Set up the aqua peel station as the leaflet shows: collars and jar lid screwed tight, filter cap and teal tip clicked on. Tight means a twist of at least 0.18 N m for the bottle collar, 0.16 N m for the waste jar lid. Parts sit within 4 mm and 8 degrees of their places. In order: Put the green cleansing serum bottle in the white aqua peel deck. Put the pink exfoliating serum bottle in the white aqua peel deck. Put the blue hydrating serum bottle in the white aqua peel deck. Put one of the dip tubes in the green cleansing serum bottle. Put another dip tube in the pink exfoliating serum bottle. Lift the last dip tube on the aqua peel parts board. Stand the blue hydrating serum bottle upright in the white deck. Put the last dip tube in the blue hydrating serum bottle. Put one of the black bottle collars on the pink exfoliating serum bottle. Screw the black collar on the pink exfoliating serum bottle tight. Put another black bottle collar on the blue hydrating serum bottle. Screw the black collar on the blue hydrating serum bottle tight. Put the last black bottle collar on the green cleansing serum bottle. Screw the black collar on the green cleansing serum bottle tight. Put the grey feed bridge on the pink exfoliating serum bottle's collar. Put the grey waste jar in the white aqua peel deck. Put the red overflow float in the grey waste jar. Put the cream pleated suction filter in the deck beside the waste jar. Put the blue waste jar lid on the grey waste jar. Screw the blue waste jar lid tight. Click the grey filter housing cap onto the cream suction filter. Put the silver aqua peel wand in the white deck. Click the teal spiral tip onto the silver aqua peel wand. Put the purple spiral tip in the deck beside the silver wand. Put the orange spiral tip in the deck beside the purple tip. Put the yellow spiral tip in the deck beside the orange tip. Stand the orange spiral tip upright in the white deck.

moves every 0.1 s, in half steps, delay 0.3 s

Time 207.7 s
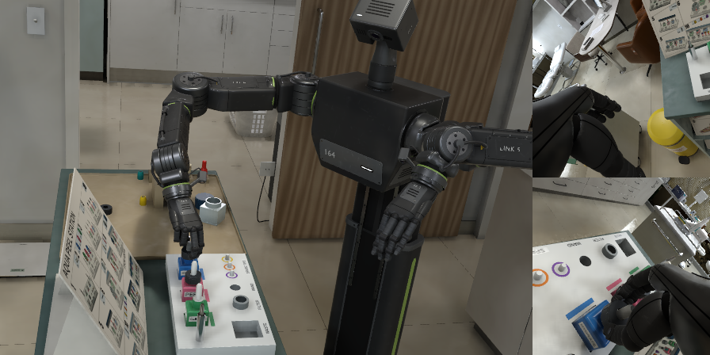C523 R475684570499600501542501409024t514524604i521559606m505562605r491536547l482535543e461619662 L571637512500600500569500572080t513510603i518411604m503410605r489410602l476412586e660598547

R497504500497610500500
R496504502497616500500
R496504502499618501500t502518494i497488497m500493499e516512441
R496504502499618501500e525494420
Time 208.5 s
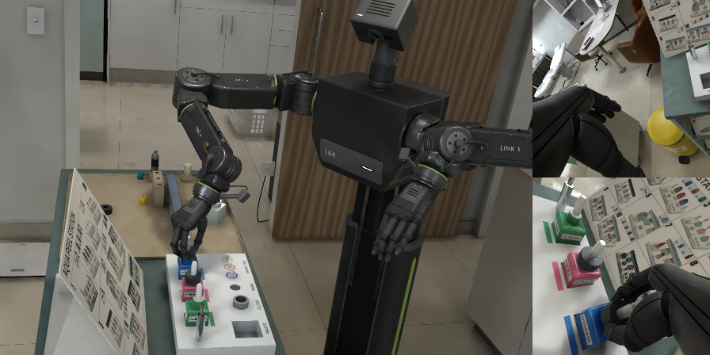C523 R476684570501600500423501436024t513524603i521559606m506562605r491536547l482535543e465616650 L571637512500600500569500572080t513510603i518411604m503410605r489410602l476412586e660598547

R493504507500562503500t499500500i500501500m500501500e545466438
R496504507501530501500t499500500e524484471
R496504507t500500499i500502500m500502500
R497500506501476501500t500500499i500502500m500503500e504478501
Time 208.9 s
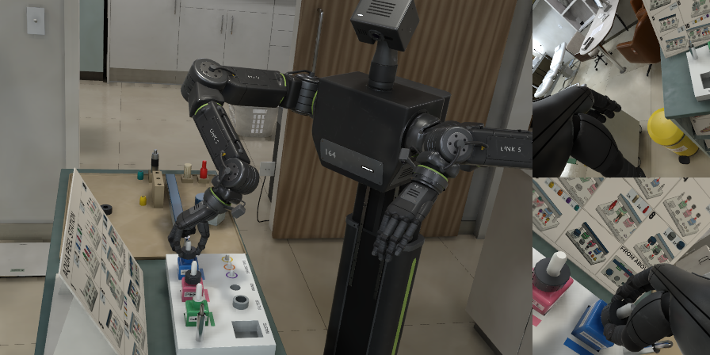C523 R475684569501600500400501494025t513523604i521559606m506562605r491536547l482535543e474605634 L571638512500600500569500572080t513510603i518411604m503410605r489410602l476412586e660598547

R499500504501428501500t500499500i500504500m500504500
R500500503500390500500t499492501i499508500m500508500r500498502l500500502e459484571
R500500506500372500500t499490501i499506500m499505500r500498505l500498504e441512600
R502500507499366499500t499490500m499501500r501499505l500499503e439534612
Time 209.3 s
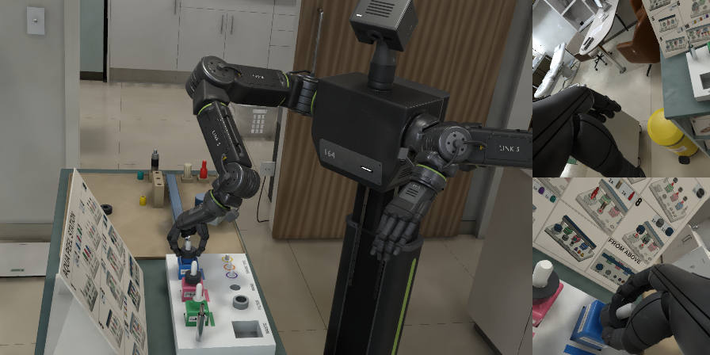C523 R475685570500600500400500493032t514519604i521562606m506565605r491536547l482535543e475602634 L570637512500600500569500572080t513510603i518411604m503410605r489410602l476412586e660598547

R500498506499364499500t500497500m499498500r501500502l501499504
R500498506497372500500m500498500r500500502l501499503e467524581
R500496503497388500500t500502500r500499502
R500496503496402499500r500500502
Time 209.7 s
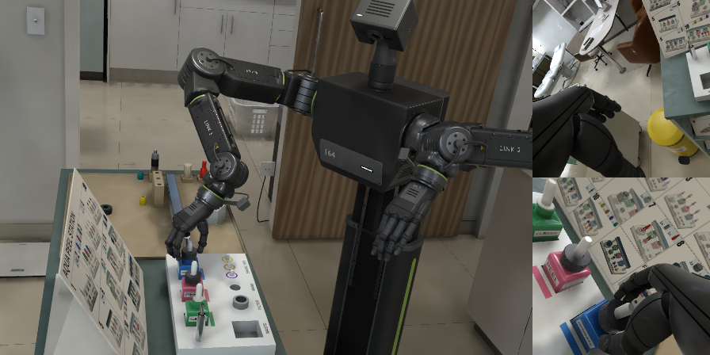C523 R475686570501600502432502427047t512509604i520568606m505570605r492534552l481534546e466605651 L570637512500600500569500572080t513510603i518411604m503410605r489410602l476412586e660598547

R499494501496412499500r500500502l500500501e496500513
R499494499496418499500
R499496499496420499500
R499498501499414499500
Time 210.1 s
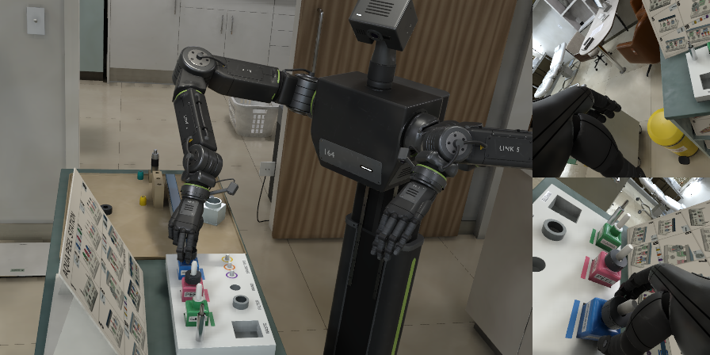C523 R475686571500600502493502400045t513510604i520568606m505568605r492533554l482533549e464604657 L570637512500600500569500572080t513510603i518411604m503410605r489410602l476412586e660599547

R500498503499398499500
R501496501499380499500e513574453
R504496501497368497500
R503496500498374496500t500503500i500497500m500497500
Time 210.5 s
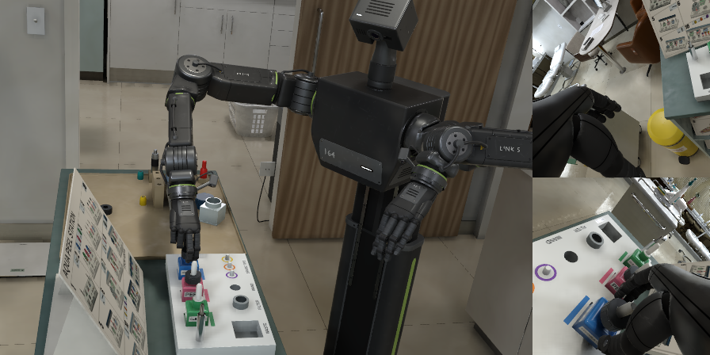C523 R474685570499600502542502409045t513510604i520568606m505568605r492533555l482533550e462617659 L570637512500600500569500572080t513510603i518411604m503410605r489410602l476412586e660599547

R504498498498408496500t500509500i500491500m500491500
R503498497499446499500t500512500i500488500m500488500
R501498499t500511500i500494500m500490500
Rt500501500i500494500
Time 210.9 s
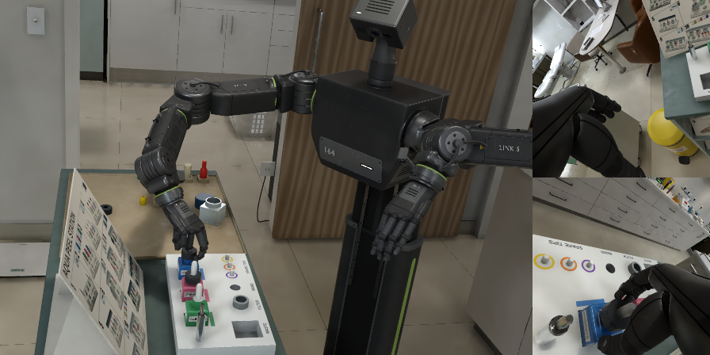C523 R475685570500600500592500462042t513512604i520567606m505566605r492533555l482533550e467626646 L570637512500600500569500572080t513510603i518411604m503410605r489410602l476412586e660598547

Rt500504499i499495499m500498499
R500500503501510501500t501512497i499492498m500495498r500501498l500500498
R497500503501550501500t501520494i499490497m499492496r500500497l501500498e479486541
R499500504501594501500
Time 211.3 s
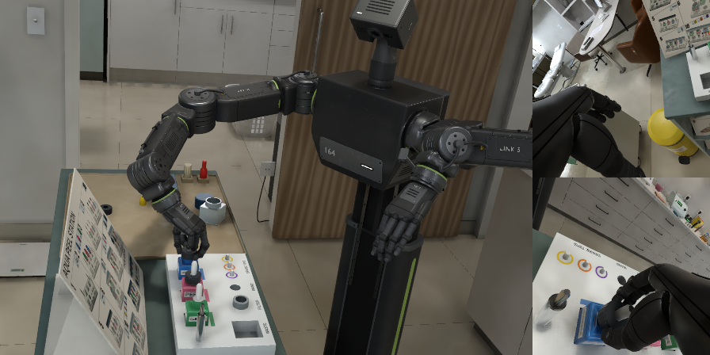C523 R475685569500600499597500477028t513518605i520558606m506558606r492533555l482533550e469627642 L570637512500600500569500572080t513510603i518411604m503410605r489410602l476412586e660598547

R497500506499622501500t502520495i498488497m500490497r500500498l501500498
R500498506497630500500m500491497r500500498e473444581 Le497498500
R500498503496616499500r500500498l500500498
R501498501496600499500
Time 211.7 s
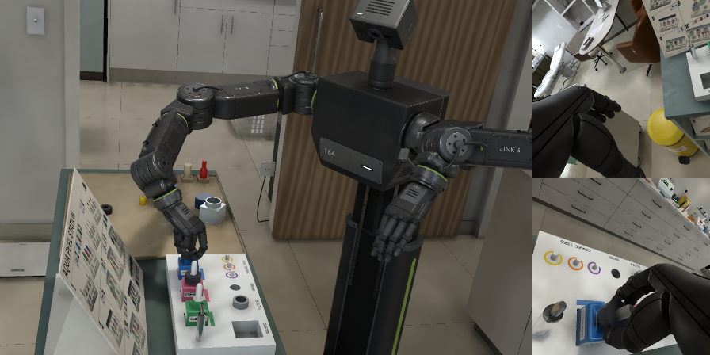C523 R475685569499600501583502445025t512520604i521558606m505557605r492534552l483533548e464623653 L571637512500600500569500572080t513510603i518411604m503410605r489410602l476412586e660598547

R500498503497588497500t503519494i498487496r500500498l500500498
R502500504497582497500e513430485
R503500506499580499500e504478496
R504500504499580499500t503520494r500501499l500501499e495526506
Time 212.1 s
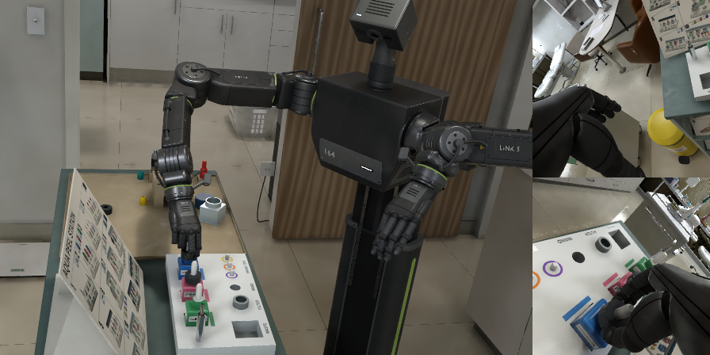C523 R475685569498600501529502404025t512520605i520558606m505557605r492533550l482533546e463610658 L570637512500600500569500572080t513510603i518411604m503410605r489410602l476412586e660598547

R500500503497590500500
R499500501497608500500
R499500501499624501500r499501499l500501499
R500500500499634501500e530504414
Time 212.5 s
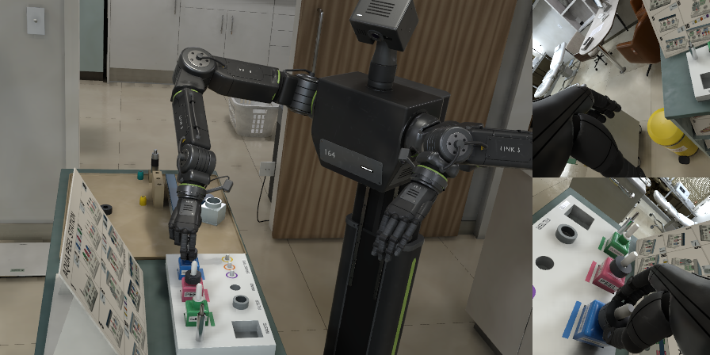C523 R475685570500600502481502402025t511520604i520557606m505557605r492534549l482534544e463609658 L570637512500600500569500572080t513510603i518411604m503410605r489410602l476412586e660599547

R500500500499636501500e550470389
R499500501500638503500e572444374
R500498503502616504500m500492498r500501499e574446389
R500498503502574504500
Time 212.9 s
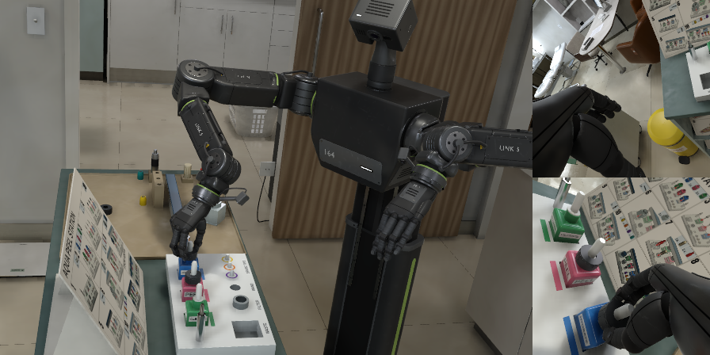C523 R475685569501600500420501440024t511520604i520557605m505556605r491535548l482535543e467611646 L570637512500600500569500572080t513510603i518411604m503410605r489410602l476412586e660598547

R500498503501534501500
hold
hold
Rt505520494
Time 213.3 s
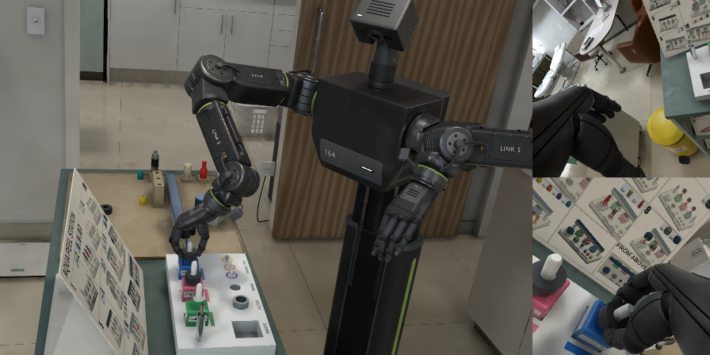C523 R475685569500600499400500496024t511519604i520557605m505556605r491536547l482535543e476604633 L571638512500600500569500572080t513510603i518411604m503410605r489410602l476412586e660598547

R500498503
hold
hold
R500498503500504500500t504518495i499489497m500493497e508494491
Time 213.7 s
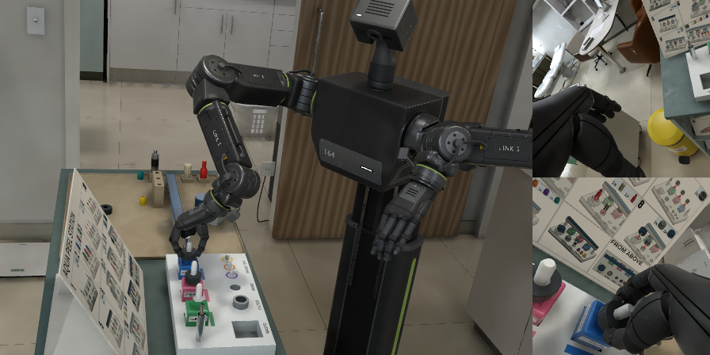C523 R475685569500600500400500499024t512519604i520557605m505556605r491536547l482535543e476604632 L570637512500600500569500572080t513510603i518411604m503410605r489410602l476412586e660598547

R500498503500508500500t502508498i499495499m500497499e512490487
Rt499500500i499500500m500501500e511492488
R499498501500496500500t500499500i500501500
R499498501500456500500t500499500i500502500m500502500e490484520
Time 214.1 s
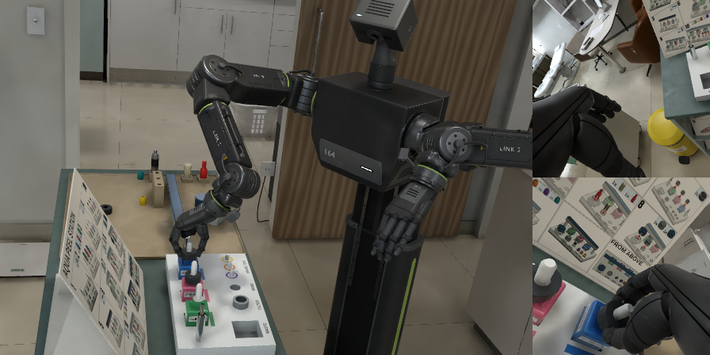C523 R475685569500600500400500500025t512519604i520557605m505556605r491536547l482535543e477603631 L570637512500600500569500572080t513510603i518411604m503410605r489410602l476412586e660598547

R500498503500412500500t501499500i500502500m500502500
R500498506500382500500t500497500i500504500m500504500e442508590
R502498504499368499500t500492500i500509500m500510500r500500503l500500502e430536612
R500500506499364499500r500499503l500499503
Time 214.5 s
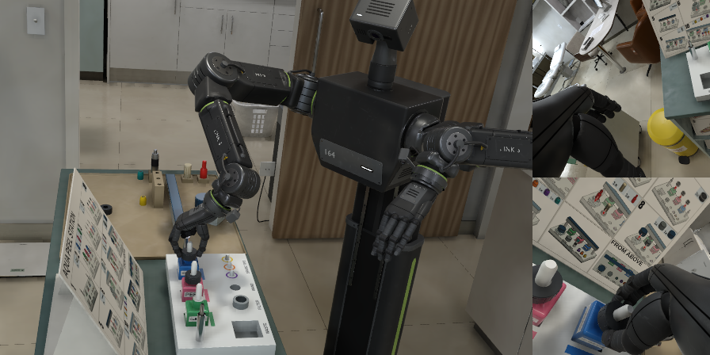C523 R475685569500600500401500487030t512516604i520559606m505558605r491536547l482535543e475600634 L571637512500600500569500572080t513510603i518411604m503410605r489410602l476412586e660598547

R497498506497366500500t501497500m500505500r500498506l501498505e455534597
R500498506497378500500r500500503e471524574
R502498504497392500500r500500503l500500502e482516549
R500498503497402497500l500500502
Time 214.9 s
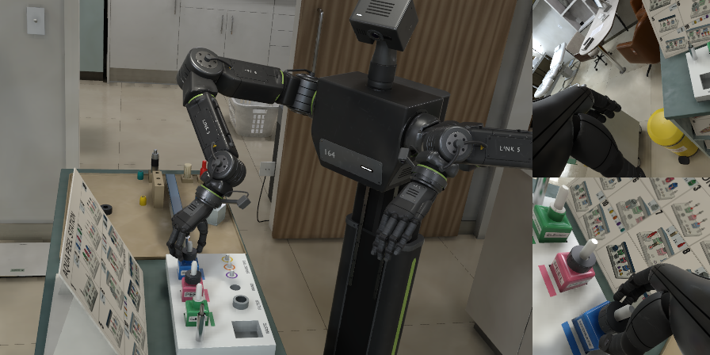C523 R475685569500600502439502421045t512509604i520567606m505568605r491535550l482534545e465605652 L570637512500600500569500572080t513510603i518411604m503410605r489410602l476412586e660598547

R497496500496410499500r500500502
R497494497496414499500
R499496499497414500500r500500501e490574508
R499498501499400499500r500499501
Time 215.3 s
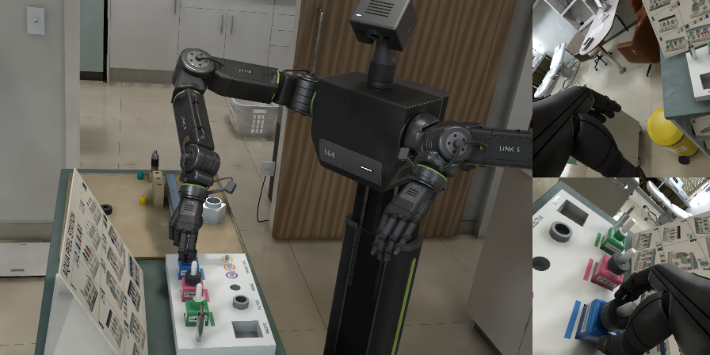C523 R475686570499600502501502400045t513510604i520568606m505568605r492534554l482533549e463607658 L570637512500600500569500572080t513510603i518411604m503410605r489410602l476412586e660599547

R500498503500382497500
R502498504498370496500e525564425
R503498503498368496500t500503500i500498500m500498500
R504498501497400497500t500508500i500492500m500492500
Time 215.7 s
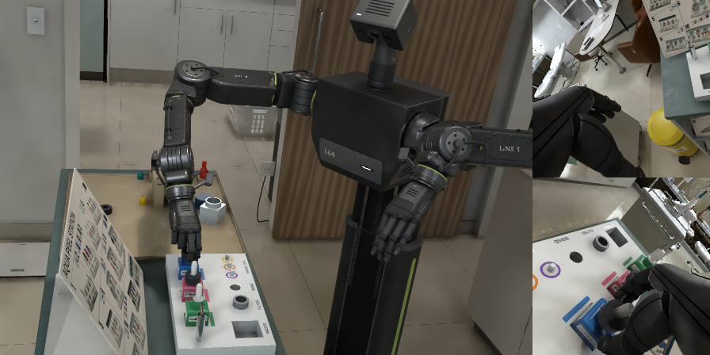C523 R474685570498600502553502415045t513510604i520568606m505568605r492534555l482533550e463620657 L570637512500600500569500572080t513510603i518411604m503410605r489410602l476412586e660598547

R506500500499438499500t500512500i500488500m500488500
Rt500511500i500489500m500489500
R500500503501490501500t500504499i500498499m500498499
Rt500511497i499496498m500498498r500500498l500500499
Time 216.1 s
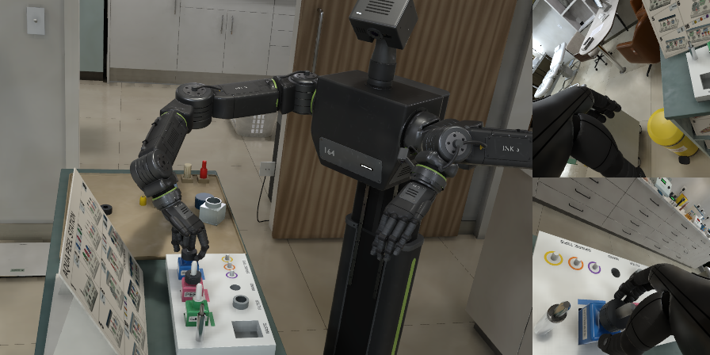C523 R475685569500600500595500469035t513515605i520563606m505563606r492534555l482533550e468626644 L570638512500600500569500572080t513510603i518411604m503410605r489410602l476412586e660598547

R497500503501504501500t501518495i499493498m500494497l501500498
R499500501500542503500t501518495i499491498m500492497r500500497e482488535
R500500503499586501500t501518495i499489498m500490497l501500498
R500498506499618501500r500500498l500500498
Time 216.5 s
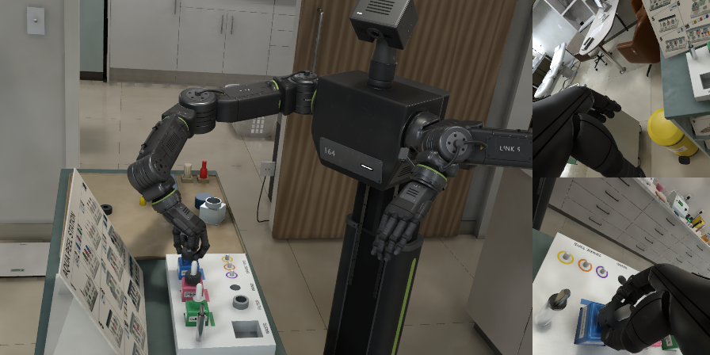C523 R475685569500600500597500477027t513520604i520559605m505559605r492534554l482533549e469627642 L570637512500600500569500572080t513510603i518411604m503410605r489410602l476412586e660598547

R499498507499630499500r500500498l500500498e468448585 Le497496500
R499498504497620497500r500500498l500500498
R501498501496604499500
R501500501496590499500r500500498l500501498
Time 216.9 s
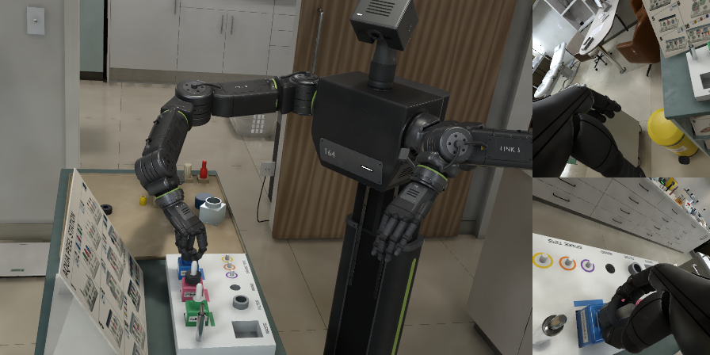C523 R475685569498600501574503433026t513520604i521558605m505559605r492534552l482533546e463621655 L571637512500600500569500572080t513510603i518411604m503410605r489410602l476412586e660598547

R503500503497582497500e513424485
R504500504499580499500e507468493
R503500503499580499500t502519495r500501499l500501499e496520504
R499498501497586500500
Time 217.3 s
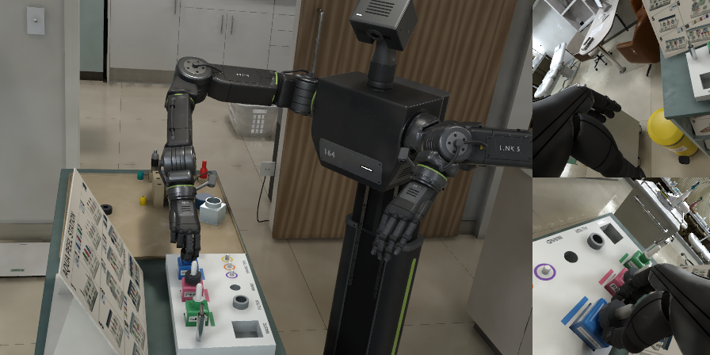C523 R475685569499600501519501402025t513520604i521558605m505558605r492533549l482533544e463607657 L571637512500600500569500572080t513510603i518411604m503410605r489410602l476412586e660598547

R499498501497604500500
R499498501499622501500
R499500501499634501500t503519495r500501499e526512421
R499500501499636501500e546480393
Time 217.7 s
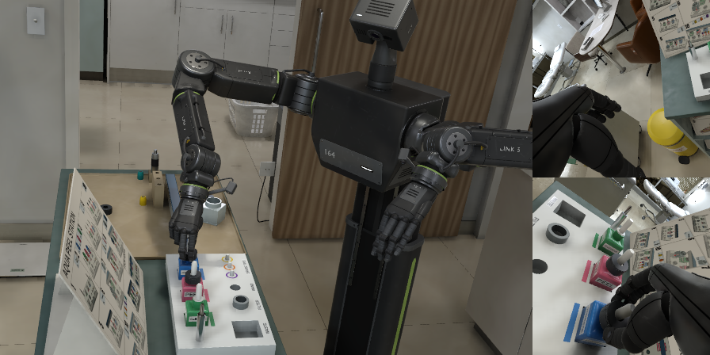C523 R475685570500600501470501404025t512520604i521558605m505558605r492534548l482535543e463611657 L570637512500600500569500572080t513510603i518411604m503410605r489410602l476412586e660598547

R500500503500638503500e568450375
R500500503500624503500t502513497i498494498m500494498e578440382
R500498503502588504500t501503500i500499500m500499500e564456415
R497498503501548501500t500499500i500501500m500501500
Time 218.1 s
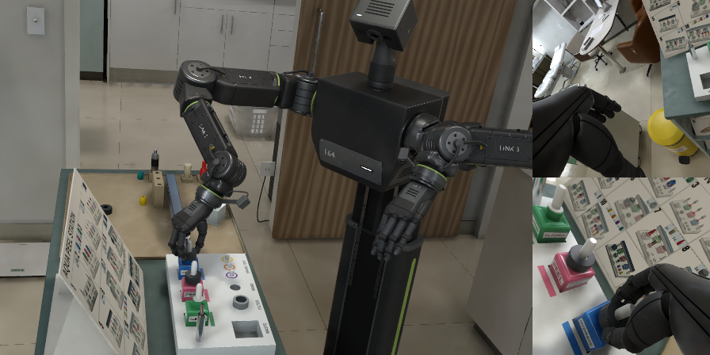C523 R475685569502600500411501453025t512520604i521557605m505558605r492535547l482535543e469609642 L571637512500600500569500572080t513510603i518411604m503410605r489410602l476412586e660598547

R499498504501520501500i500502500m500502500
R499500504500494500500t501499500i500503500m500502500e505494494
R500500503500448500500t501499500i500503500m500503500e487484523
R501500501501404499500t501494500i500507500m500507500r500500501l500500501
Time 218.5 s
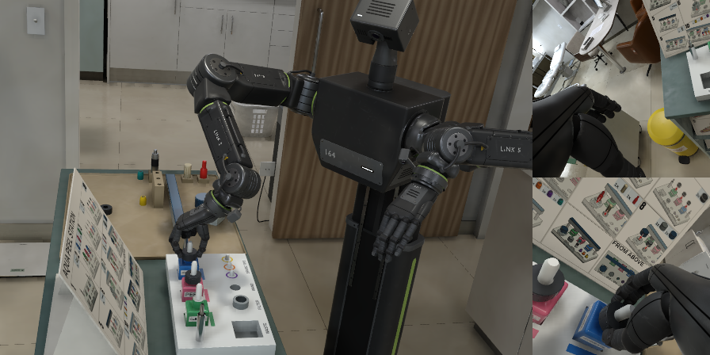C523 R475685569500600500400500500029t511517605i521558605m505559605r492535547l482535543e477603632 L571638512500600500569500572080t513510603i518411604m503410605r489410602l476412586e660598547

R502500504501376499500t501492500i500508500m500507500r500498503l501498502e438520595
R500498506500366500500t500493500r500499505l500499504e433540609
R500498506499364501500t500498500i499502500l500499503
R499498504497368500500r500500502e461526587
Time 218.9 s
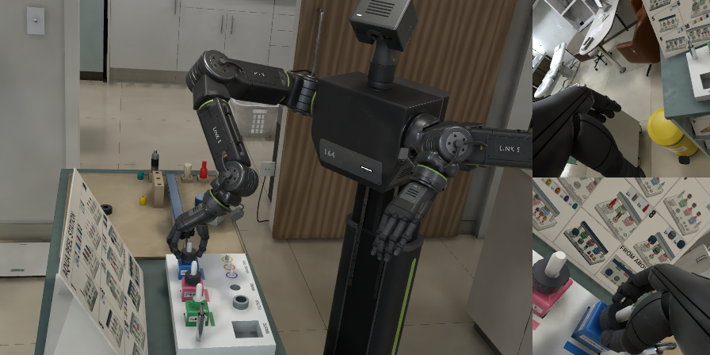C523 R475686569500600500406501466038t513514605i521564605m505565605r492535548l482535543e472602639 L571637512500600500569500572080t513510603i518411604m503410605r489410602l476412586e660598547

R502498504499382499500r500500502l500500501e475518566
R500496503499396499500t500501500l500500501
R500496503497406497500r500500502l500500501
R497494500496414499500l500500501
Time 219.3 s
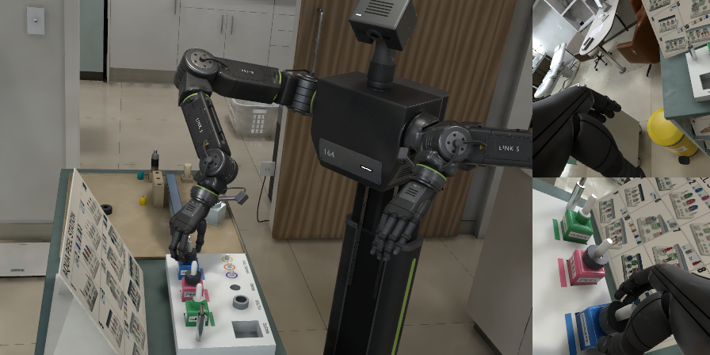C523 R475686569500600502459502409045t513510605i520568605m505568605r492534552l482533547e464606655 L570637512500600500569500572080t513510603i518411604m503410605r489410602l476412586e660598547

R496494499496418499500r500500502l501500502
R497496500496416499500
R500498503497400497500l500500501
R500498503497384497500l500500501e510580460
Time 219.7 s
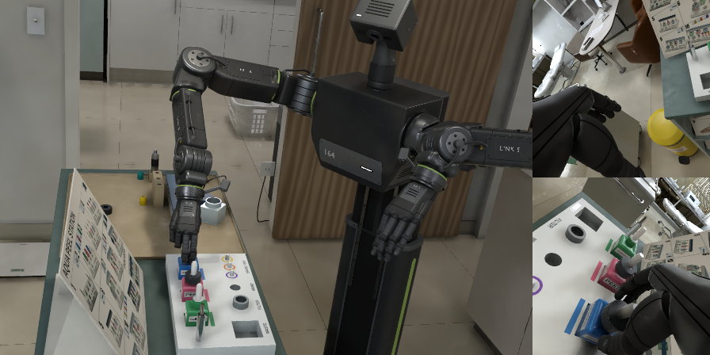C523 R475686570499600502514502401045t513510605i520568605m505568605r492534554l482533548e463609658 L571637512500600500569500572080t513510603i518411604m503410605r489410602l476412586e660598547

R501498501497370497500
R503498500497370497500t500502500i500498500m500498500
R506498500500400497500t500508500i500492500m500492500
R506500503500438500500t500512500i500488500m500488500
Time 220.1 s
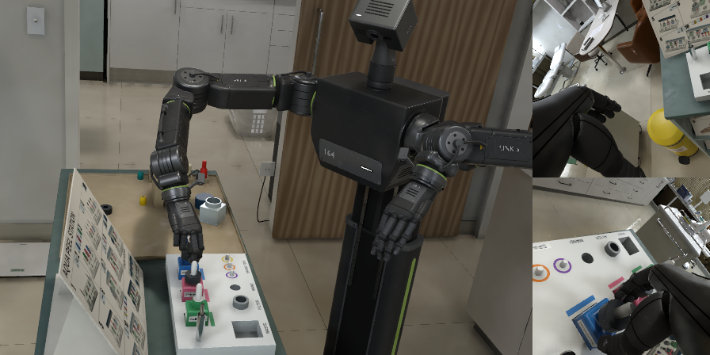C523 R474686570499600501569502427045t513510605i520568605m505568605r492534556l482533550e464623654 L570637512500600500569500572080t513510603i518411604m503410605r489410602l476412586e660598547

R502500504501472501500t500512500i500489500m500489500
Rt500504499i500498499m500498499r500500499
Rt501510497i499496498m500498498r500500498l500500498
R500500503500504500500t501513496i499495498m500497498r500500497e501492499
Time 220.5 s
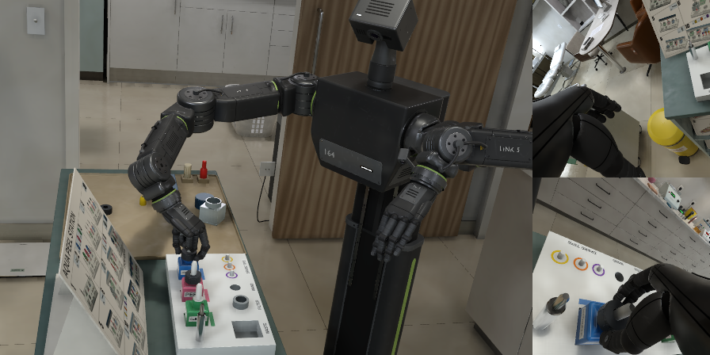C523 R475685569500600500597500474028t513518605i520559606m505559605r492534556l482533550e468627643 L570638512500600500569500572080t513510603i518411604m503410605r489410602l476412586e660598547

R500500503499542501500t501512497i499494499l501500498
R499498501499586501500t501512497i499492498m500494498r500500498l501500498
R499498504500618500500t501512497i499491498r500500498e462468592
R499498504499630499500t502514496i499490498m500493498r500500498l500500498
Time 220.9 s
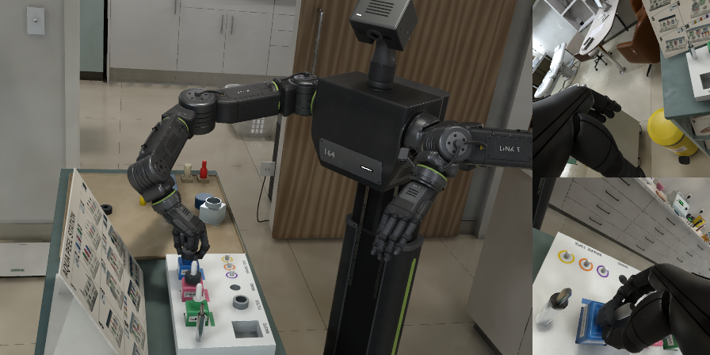C523 R475686569500600500597500474026t513520604i520559605m505558605r492534553l482533548e468626644 L570637512500600500569500572080t513510603i518411604m503410605r489410602l476412586e660598547

R502498504499620499500t502517496i499489498m500492498r500500498l500500498
R503496503496602499500r500500498e497416524
R503498503496588499500t502517495r499500498l500500498
R502498504497580500500t503518495r499501498e513420485
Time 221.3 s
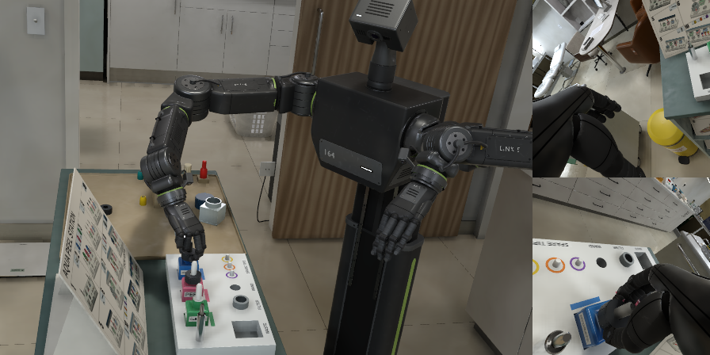C523 R475686569498600502559502419025t512521604i520559605m505558604r492534551l483533546e462618657 L571637512500600500569500572080t513510603i518411604m503410605r489410602l476412586e660599547

R503498506499578499500e507468493
R503500503499578499500e495524506
R501500501499584499500
R499500501497602500500
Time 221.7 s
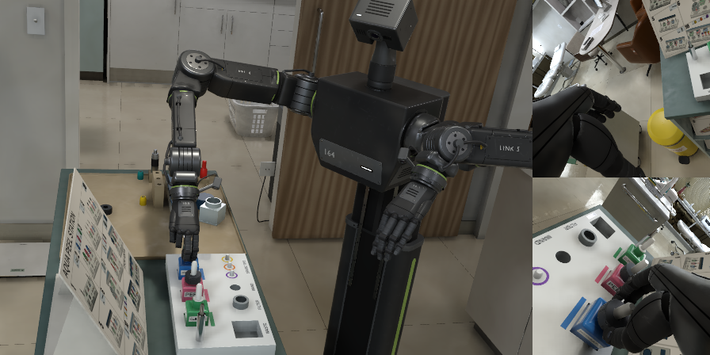C523 R475686569499600501509501400025t512520604i520558605m505557605r492534549l482533544e464605657 L571637512500600500569500572080t513510603i518411604m503410605r489410602l476412586e660598547

R500500500499622501500t505518495r500501499l500501499
R501500501499634501500e525520422
R503500500499636501500e545482395
R503500500500636503500e565452378
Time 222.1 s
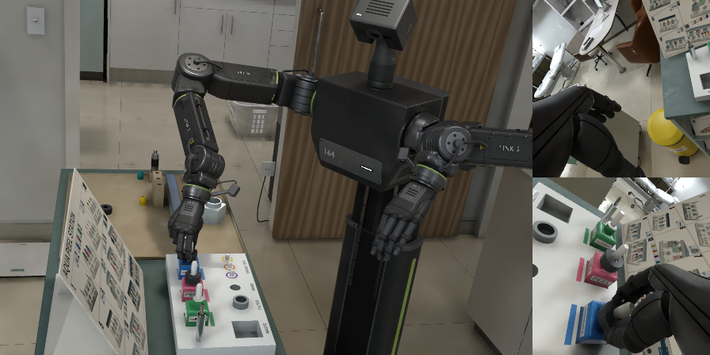C523 R475686570501600501456501410024t511520604i520558605m505557605r491534548l482533544e463612655 L570637512500600500569500572080t513510603i518411604m503410605r489410602l476412586e660598547

R501500501500626503500e578442379
R500500503502588504500
hold
R500500503501516501500
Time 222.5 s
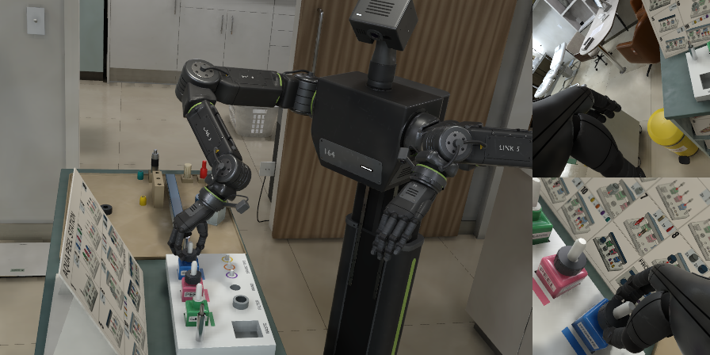C523 R475686569501600500405501470024t512520604i520558605m505557605r492535547l482534543e472606637 L570637512500600500569500572080t513510603i518411604m503410605r489410602l476412586e660598547

hold
R499500504501502499500t506519495i498490497r500501499l500501500
hold
hold
